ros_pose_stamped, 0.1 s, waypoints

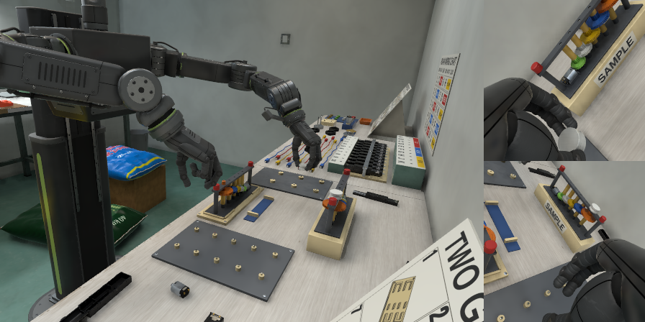R 519 -197 135, -5 9 -99, 86 50 0, 26, tips 12 20 105, 20 59 105, 5 58 105, -8 33 55, -18 33 50. L 646 135 97, 1 0 -100, -97 26 0, 20, tips 13 -22 104, 20 -54 105, 6 -56 105, -9 -35 47, -18 -35 43. Base. Camera 829 -677 377, -39 86 -33, 90 43 6
right_pose: {position: {x: 0.5191, y: -0.1974, z: 0.1351}, orientation: {x: -0.498, y: -0.865, z: -0.027, w: 0.047}}
right_gripper: {position: 0.0258}
right_thumb: {thumb_x: 0.0122, thumb_y: 0.0200, thumb_z: 0.1047}
right_index: {index_x: 0.0196, index_y: 0.0586, index_z: 0.1053}
right_middle: {middle_x: 0.0055, middle_y: 0.0582, middle_z: 0.1050}
right_ring: {ring_x: -0.0083, ring_y: 0.0333, ring_z: 0.0554}
right_little: {little_x: -0.0176, little_y: 0.0329, little_z: 0.0500}
left_pose: {position: {x: 0.6459, y: 0.1351, z: 0.0968}, orientation: {x: -0.608, y: 0.794, z: 0.000, w: 0.003}}
left_gripper: {position: 0.0201}
left_thumb: {thumb_x: 0.0128, thumb_y: -0.0223, thumb_z: 0.1041}
left_index: {index_x: 0.0202, index_y: -0.0543, index_z: 0.1055}
left_middle: {middle_x: 0.0056, middle_y: -0.0559, middle_z: 0.1053}
left_ring: {ring_x: -0.0087, ring_y: -0.0354, ring_z: 0.0470}
left_little: {little_x: -0.0182, little_y: -0.0350, little_z: 0.0428}
base: {forward: 0.0000, left: 0.0000, turn_left: 0.000}

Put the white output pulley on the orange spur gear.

right_pose: {position: {x: 0.5188, y: -0.1983, z: 0.1349}, orientation: {x: -0.498, y: -0.866, z: -0.028, w: 0.042}}
right_gripper: {position: 0.0269}
right_thumb: {thumb_x: 0.0123, thumb_y: 0.0182, thumb_z: 0.1039}
right_index: {index_x: 0.0196, index_y: 0.0585, index_z: 0.1053}
right_middle: {middle_x: 0.0055, middle_y: 0.0583, middle_z: 0.1050}
right_ring: {ring_x: -0.0080, ring_y: 0.0340, ring_z: 0.0558}
right_little: {little_x: -0.0173, little_y: 0.0329, little_z: 0.0501}
left_pose: {position: {x: 0.6276, y: 0.1111, z: 0.1032}, orientation: {x: -0.609, y: 0.793, z: 0.000, w: 0.001}}
left_gripper: {position: 0.0062}
left_thumb: {thumb_x: 0.0136, thumb_y: -0.0308, thumb_z: 0.1025}
left_index: {index_x: 0.0193, index_y: -0.0501, index_z: 0.1043}
left_middle: {middle_x: 0.0055, middle_y: -0.0526, middle_z: 0.1041}
left_ring: {ring_x: -0.0080, ring_y: -0.0347, ring_z: 0.0475}
left_little: {little_x: -0.0179, little_y: -0.0350, little_z: 0.0428}
base: {forward: 0.0000, left: 0.0001, turn_left: 0.000}
